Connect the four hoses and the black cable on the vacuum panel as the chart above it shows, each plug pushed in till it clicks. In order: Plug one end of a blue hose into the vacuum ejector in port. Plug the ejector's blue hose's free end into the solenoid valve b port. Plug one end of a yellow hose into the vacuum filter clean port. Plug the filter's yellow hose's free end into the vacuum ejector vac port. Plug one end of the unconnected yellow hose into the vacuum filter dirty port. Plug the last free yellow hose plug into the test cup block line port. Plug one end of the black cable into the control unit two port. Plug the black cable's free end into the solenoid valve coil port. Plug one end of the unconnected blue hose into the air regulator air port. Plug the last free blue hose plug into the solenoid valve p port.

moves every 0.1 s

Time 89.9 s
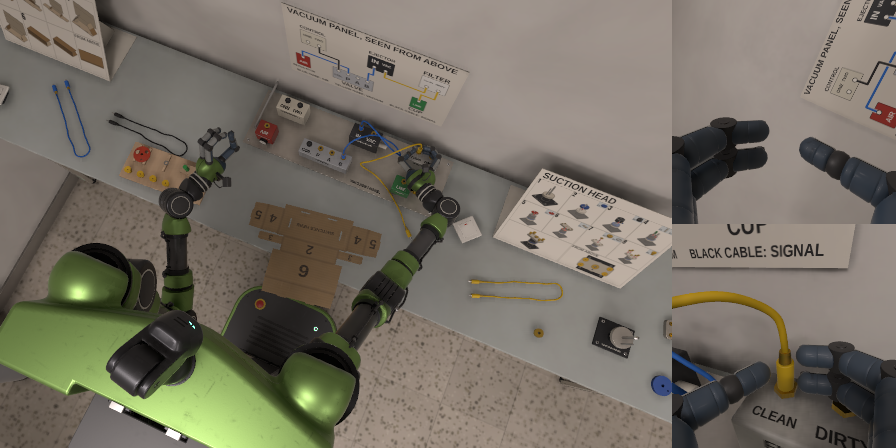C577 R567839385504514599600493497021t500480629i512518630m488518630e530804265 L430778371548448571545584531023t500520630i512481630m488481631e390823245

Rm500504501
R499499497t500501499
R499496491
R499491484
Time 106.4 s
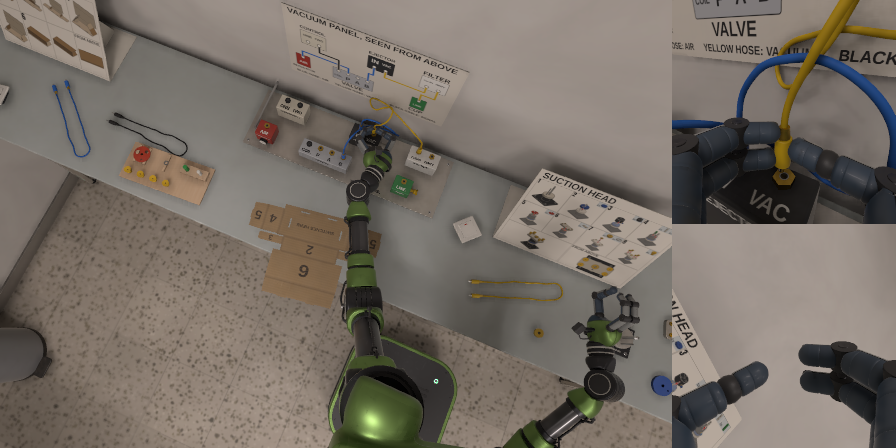C577 R673778267520449584508416447022t500480629i512519631m488519631e608823152 L531836400492505600600505507006t500512627i512489630m488488631e519811259

L502505499
L501504499
L500504499
hold
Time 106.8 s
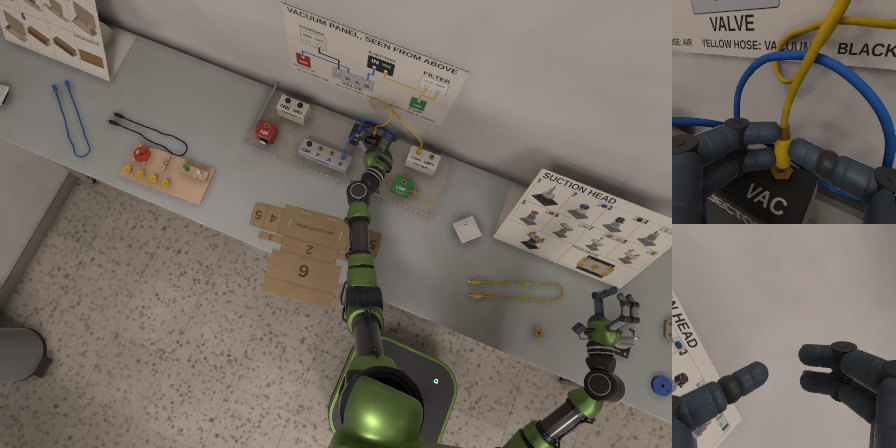C577 R673778267520449584508416446022t500480629i512519631m488519631e608823152 L532837400492505600600505507006t500512627i512489630m488488631e519811259

hold
L500502500
hold
hold
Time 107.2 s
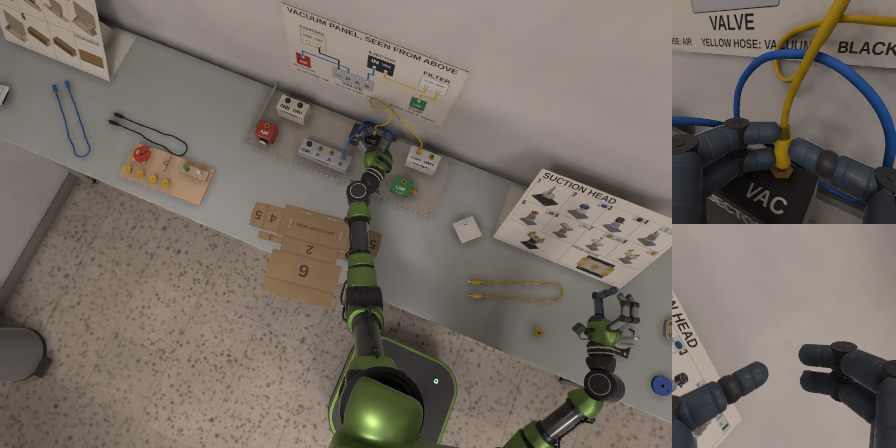C577 R673778267520449584508416446022t500480629i512519631m488519631e608823153 L532837400492505600600505507006t500511627i512489630m488488631e519811260

hold
L500504499
L500507499t500487492i500511494m500512493
L500510498t500483488i500514492m500515491
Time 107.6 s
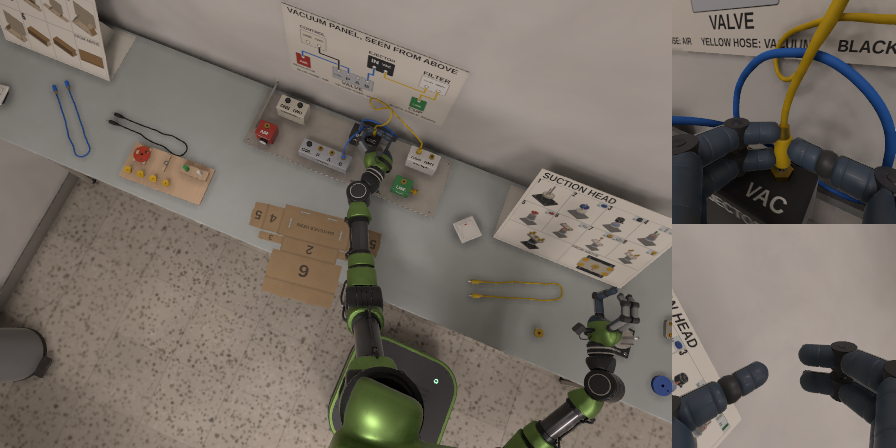C577 R673778267520449584508416446022t500480629i512519631m488519631e608823153 L532837400492505600600506507005t500511627i512489630m488488630e519810260

L500512498
L499514498m500516491
L499515497
L499515497
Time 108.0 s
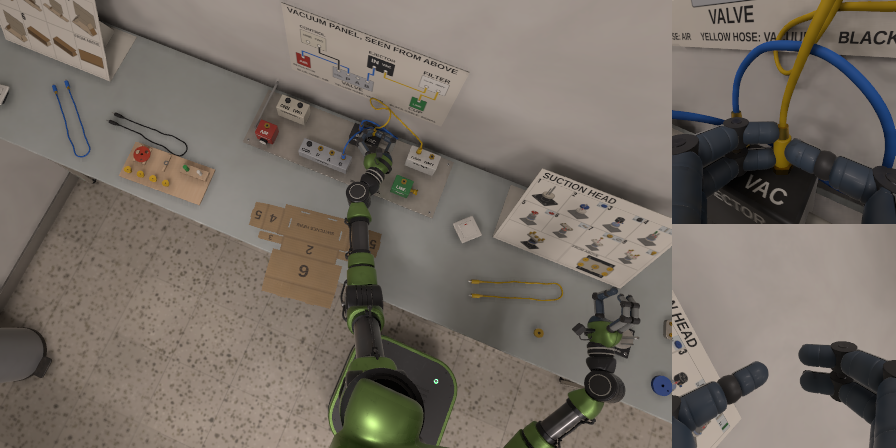C577 R673778267520449584508416446022t500480629i512519631m488519631e608823153 L532839400492504600600506507004t500509626i512489630m488488631e519810261

hold
hold
hold
L500509498
L500506498
